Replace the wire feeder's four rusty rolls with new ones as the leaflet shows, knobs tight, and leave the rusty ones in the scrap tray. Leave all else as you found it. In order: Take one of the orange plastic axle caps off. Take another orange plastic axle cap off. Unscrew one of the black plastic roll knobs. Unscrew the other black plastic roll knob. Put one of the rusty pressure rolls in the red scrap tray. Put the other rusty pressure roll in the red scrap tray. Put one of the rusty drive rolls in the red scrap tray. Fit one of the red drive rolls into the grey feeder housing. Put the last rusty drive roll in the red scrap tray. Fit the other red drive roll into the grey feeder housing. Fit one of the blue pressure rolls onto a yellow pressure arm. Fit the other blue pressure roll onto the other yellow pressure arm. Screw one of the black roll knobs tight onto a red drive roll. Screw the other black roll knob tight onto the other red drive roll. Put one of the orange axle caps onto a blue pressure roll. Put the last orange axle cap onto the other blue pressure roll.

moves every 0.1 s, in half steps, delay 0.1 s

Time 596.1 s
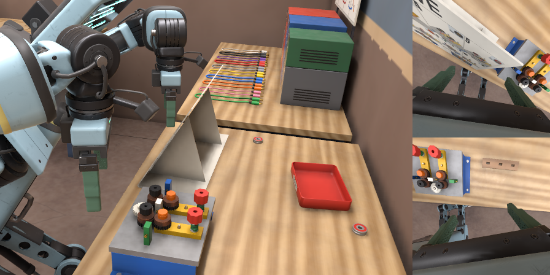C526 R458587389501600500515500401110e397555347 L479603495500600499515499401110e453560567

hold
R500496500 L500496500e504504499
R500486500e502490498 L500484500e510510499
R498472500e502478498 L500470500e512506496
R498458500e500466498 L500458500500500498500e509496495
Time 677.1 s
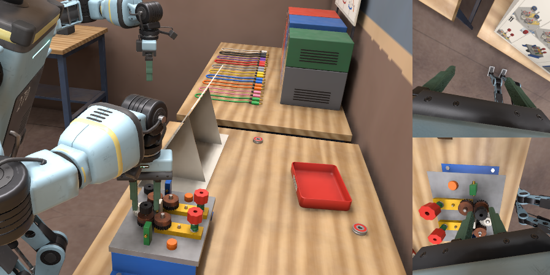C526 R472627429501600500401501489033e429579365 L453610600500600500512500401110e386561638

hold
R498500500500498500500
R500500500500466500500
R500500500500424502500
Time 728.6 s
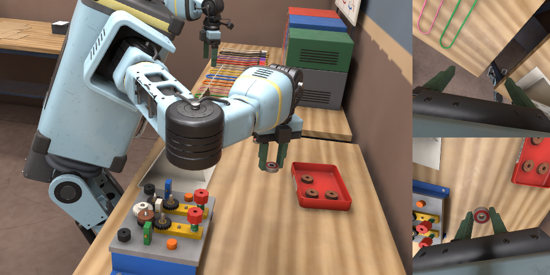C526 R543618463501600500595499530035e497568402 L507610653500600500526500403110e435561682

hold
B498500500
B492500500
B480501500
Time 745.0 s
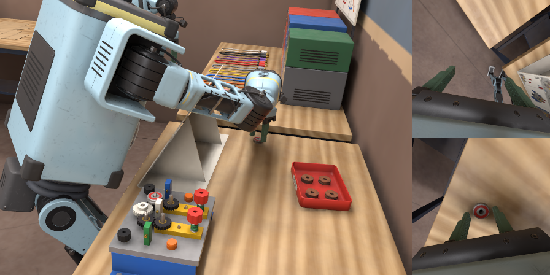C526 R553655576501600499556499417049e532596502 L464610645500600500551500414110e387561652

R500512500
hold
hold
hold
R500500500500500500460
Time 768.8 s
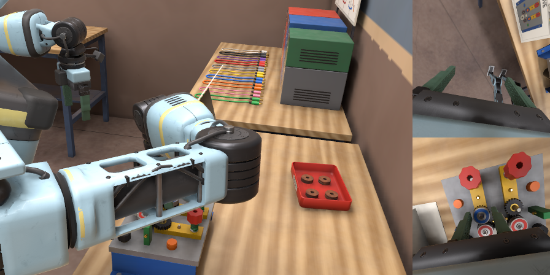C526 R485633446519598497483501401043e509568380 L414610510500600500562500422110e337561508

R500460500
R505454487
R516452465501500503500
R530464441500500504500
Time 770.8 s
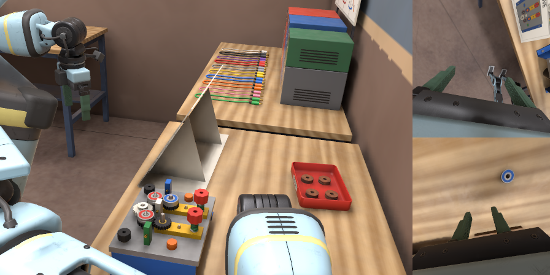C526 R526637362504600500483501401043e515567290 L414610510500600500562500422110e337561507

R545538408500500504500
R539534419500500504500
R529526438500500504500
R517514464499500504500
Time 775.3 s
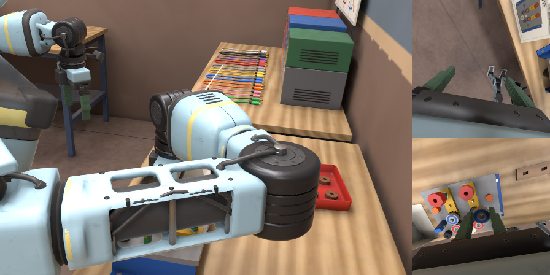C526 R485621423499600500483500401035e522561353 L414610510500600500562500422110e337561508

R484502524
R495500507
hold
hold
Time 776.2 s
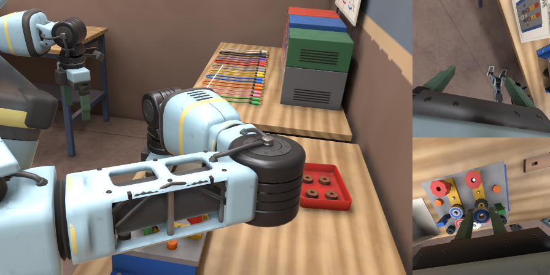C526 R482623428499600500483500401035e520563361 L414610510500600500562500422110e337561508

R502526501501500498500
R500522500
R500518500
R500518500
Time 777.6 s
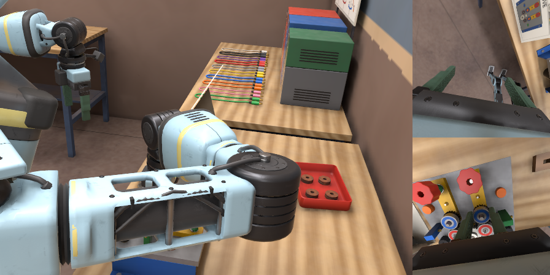C526 R482634428500600500483500401037e519569362 L414610510500600500562500422110e337561508

hold
R500498500
R500490500
R500478500
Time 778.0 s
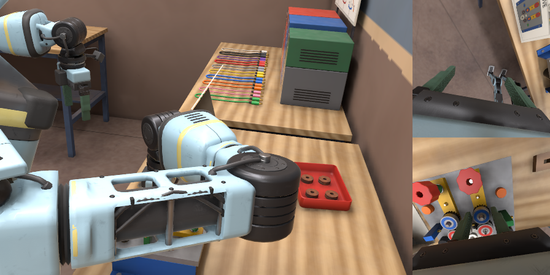C526 R482634428500600500483500401043e519569362 L414610510500600500562500422110e337561508

R500464500e503474499
R500456500500494500500
R500462500500458500500
R496472499500422500500
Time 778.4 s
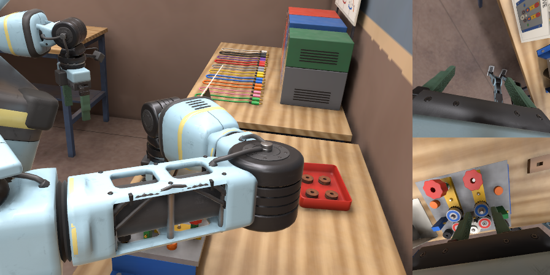C526 R482626428500600501489501401043e520565361 L414610510500600500562500422110e337562508

R490478494497404501500
R482478491497402501500e499484502
R473486487500402500500e499486502
R466494482500402500500e499494502
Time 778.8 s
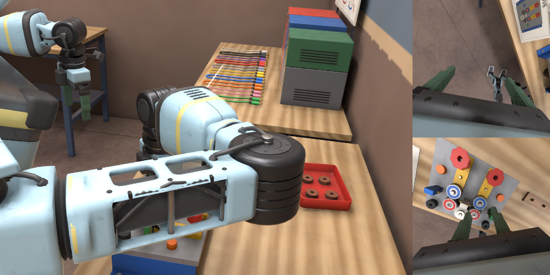C526 R479621427500600500556501417043e520562361 L414610510500600500562500422110e337562508

R464500481498402499500e498498506
R465500484498402499500e497498507
R466500482497402501500e497500507
R466500482499402502500e498500506
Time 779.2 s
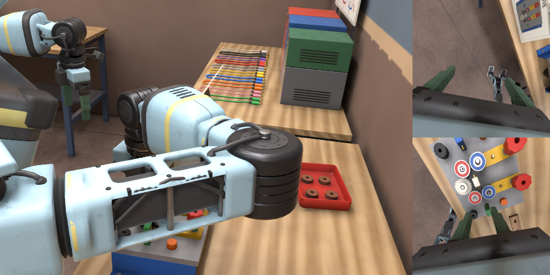C526 R471621423500600500597500477043e519561363 L414610510500600500562500422110e337561508

R469500486499402502500
R473500487500402500500
R477500489500402500500
R482500491500402500500
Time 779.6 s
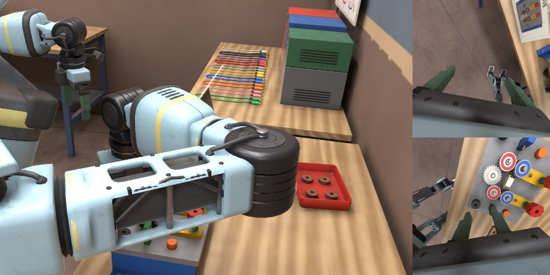C526 R465621419500600500587500550043e519561364 L414610510500600500562500422110e337561508

R488500493498402499500e498496506
R491500494498408499500e499494504
R494500498499444502500e500496500
R498500499499480502500
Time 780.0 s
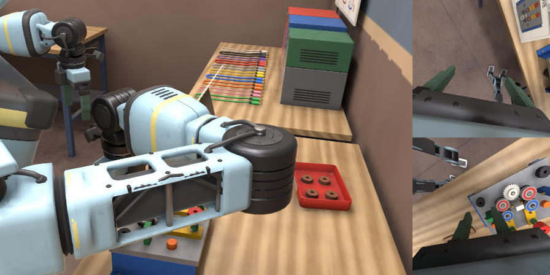C526 R462621418500600500536500593043e518561365 L414610510500600500562500422110e337561508

hold
hold
R498522499500502500495
R498542499
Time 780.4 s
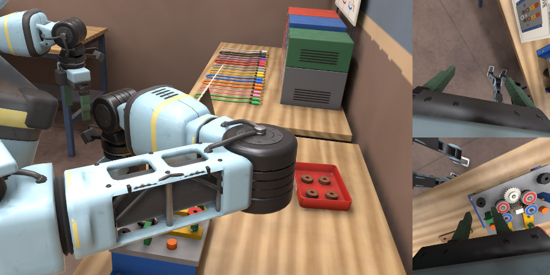C526 R462621418500600500533500595043e518561365 L414610510500600500562500422110e337561508

R498550499
R499546502
R499542502502500501500
R500536500
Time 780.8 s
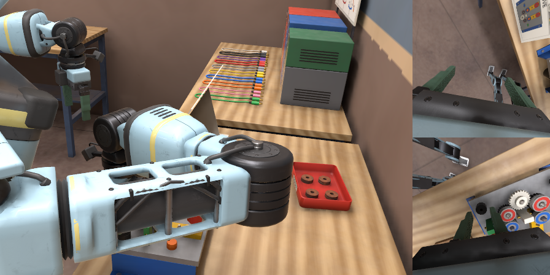C526 R462631418499600500533500594038e518567366 L414610510500600500562500422110e337561508

R500526500
R500516500
hold
R500502500
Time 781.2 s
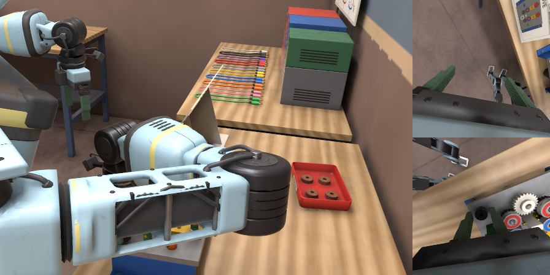C526 R462637418499600500533500594038e517571366 L414610510500600500562500422110e337561508

hold
hold
R500500500500500500462
hold
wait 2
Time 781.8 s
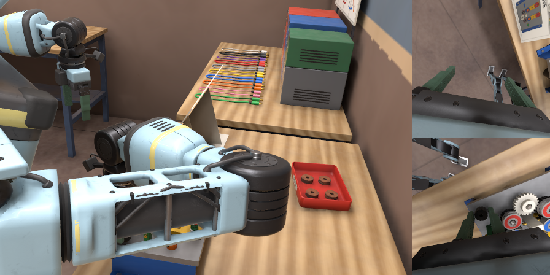C526 R462637418499600500533500594027e517571366 L414610510500600500562500422110e337561508

hold
hold
R500492500
R500480500
R500464500
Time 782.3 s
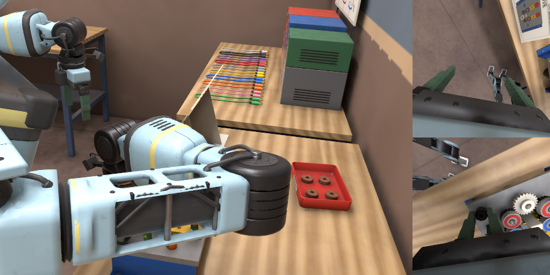C526 R462635418499600501533500594026e517571366 L414610510500600500562500422110e337561508

R500450500
R502444501500482500500
R502446501498450499500
R510454513498428499500e499464502
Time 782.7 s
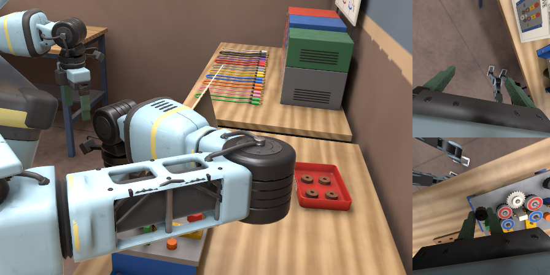C526 R462625418499600501523500597026e518565365 L414610510500600500562500422110e337561508

R525466529500420500500
R535480542500420500500
R535494542500420500500
R529498535500418500500
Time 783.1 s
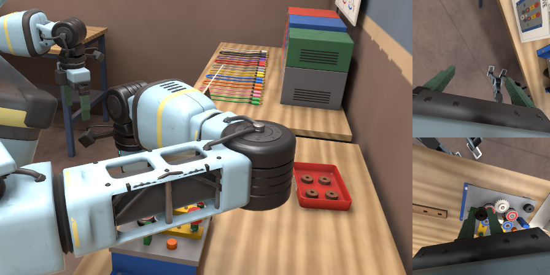C526 R468618425499600500464500593026e518560366 L414610510500600500562500422110e337561508

R522500526500418500500
R513500516501438498500e499496504
R504502506501472498500
R502500501500492500500
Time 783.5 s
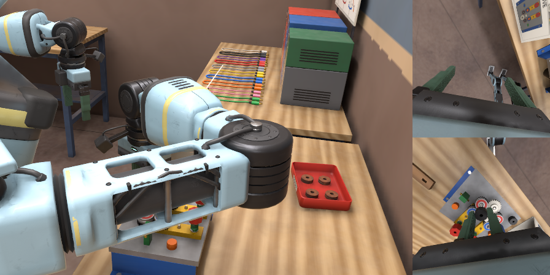C526 R472618429500600500424500565026e517561367 L414610510500600500562500422110e337561508

hold
hold
R500512500
R500522500502500501500
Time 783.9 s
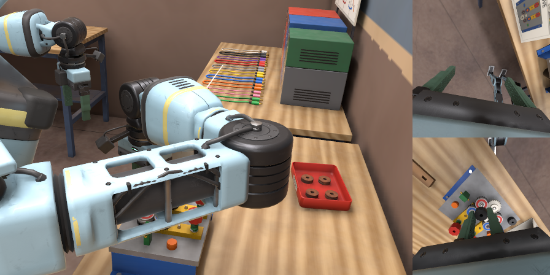C526 R472619429500600500423500563026e517560367 L414610510500600500562500422110e337561508

R500526500
R500526500
R500524500
R498520499
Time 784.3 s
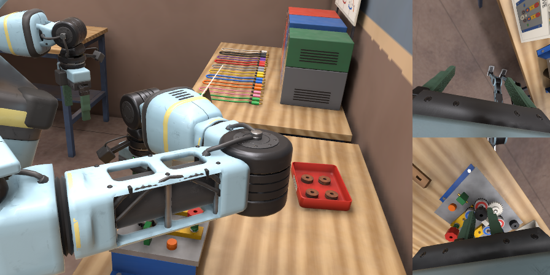C526 R472624429499600501423499563026e517564367 L414610510500600500562500422110e337561508

R498516499
R500512500500506500500
R500506500499542502500
R498504499499582502500e499502502
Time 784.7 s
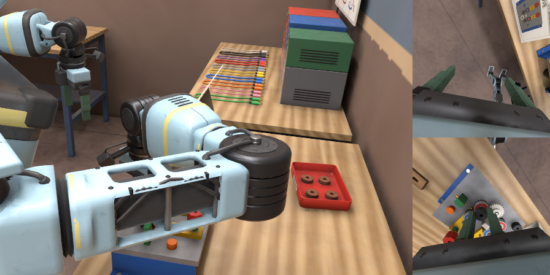C526 R472627430499600501426499568026e517566367 L414610510500600500562500422110e337561508

R498504499500600500500
R498504499500604500500
R498504499499606502500e500506500
R498504499499604502500
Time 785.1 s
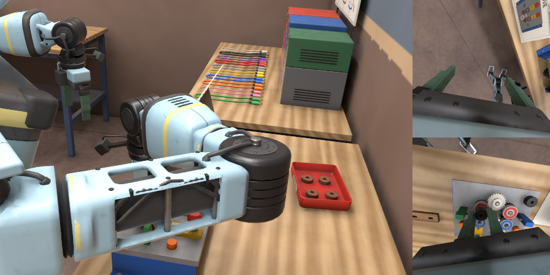C526 R472627430499600501491499600026e517566367 L414610510500600500562500422110e337561508

R498504499500604500500
R498504499500604500500e500506500
R498504499500604500500
R498504499500604500500
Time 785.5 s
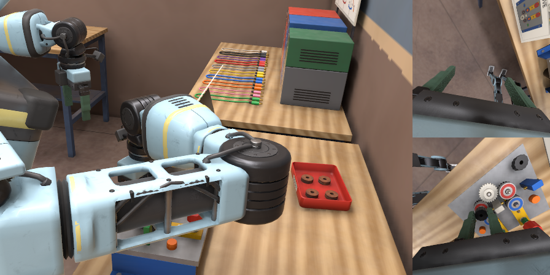C526 R472627430499600501563500577026e517567367 L414610510500600500562500422110e337562508

R498504499500606500500e501504498
R498504499500606500500
R498504499500604500500
R498504499500604500500e501506498
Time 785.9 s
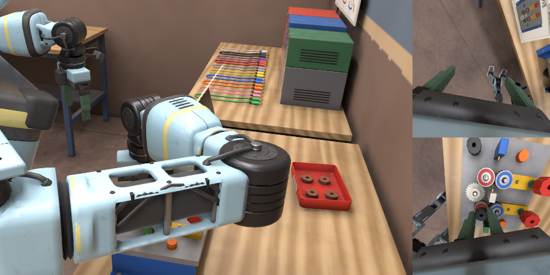C526 R472627430499600500600501510026e517568367 L414610510500600500562500422110e337561508

R498504499500604500500
R498504499500606500500
R498504499500604500500e501508498
R498504499500604500500
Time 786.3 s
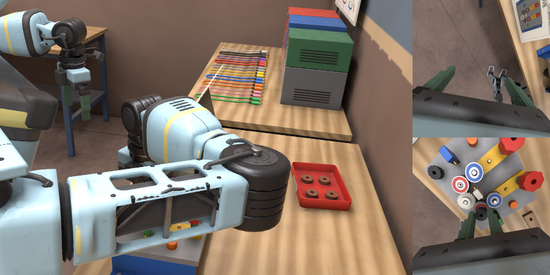C526 R472627430499600500578501437026e517570367 L414610510500600500562500422110e337562508

R498504499500606500500
R498504499500606500500e498506499
R498504499500604500500
R498504499500604500500
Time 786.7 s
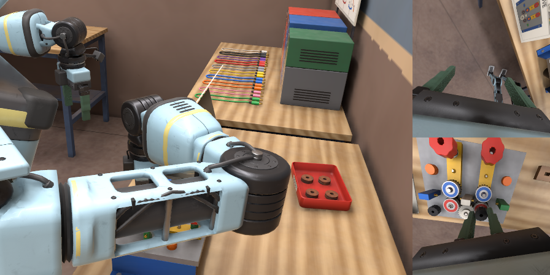C526 R472627430499600501511501401026e517571367 L414609510500600500562500422110e337561508

R498504499500604500500e500510500
R498504499500596500500
R498504499500560500500
R498504499500524500500
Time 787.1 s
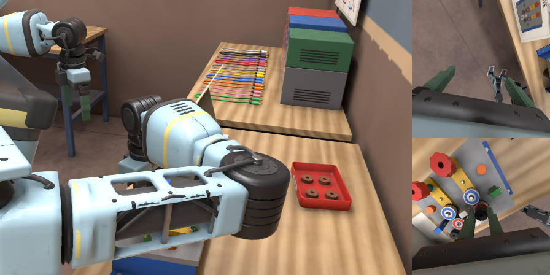C526 R472627430499600501444500417026e517572367 L414610510500600500562500422110e337561508

hold
hold
R498504499500500500510
R498504499500500500508
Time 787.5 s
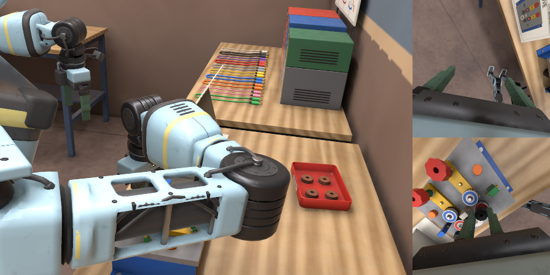C526 R472627430499600501440500420026e517573367 L414610510500600500562500422110e337561508

hold
hold
R500500500500492500500
R499500502500456500500
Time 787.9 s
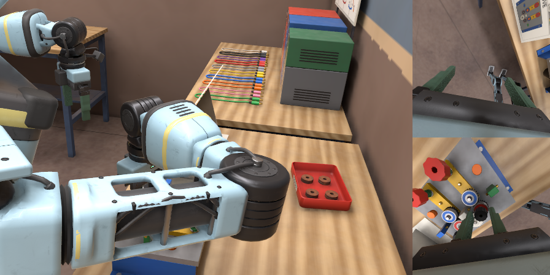C526 R472628429499600501440500420034e517573367 L414610510500600500562500422110e337561508

R499500502500418500500e501488503
R500500500500402500500
R500500500500398500500
R500500500500396500500
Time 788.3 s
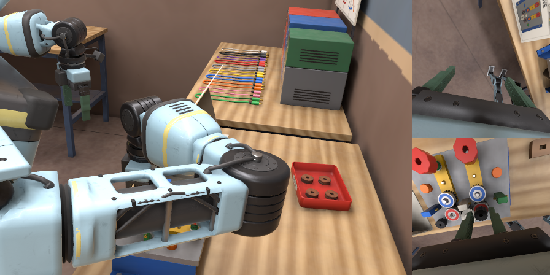C526 R472628430499600501496501400034e517572367 L414610510500600500562500422110e337562508

R500500500500396500500e500490500
R500498500500398500500
R500498500500398500500
R500502500498398499500
